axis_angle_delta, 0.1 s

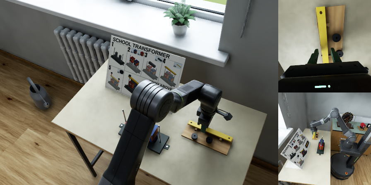R 659 -96 49, 0 0 -100, -100 -9 0, 42. Base. Camera 11 -308 1110, 47 43 -77, 58 -81 -10

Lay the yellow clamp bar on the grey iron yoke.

position: 0.0 0.0 -1.0
